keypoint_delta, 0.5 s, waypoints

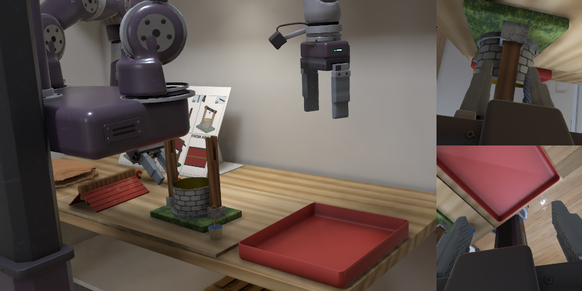R 189 165 1006, 0 100 0, 33 0 -94, 94. L -154 362 1315, 53 67 -52, 70 0 72, 38. Base. Camera 460, -1 22 98, 100 7 0

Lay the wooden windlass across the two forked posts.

R499500500 L485476514499501500499501500 B500500500
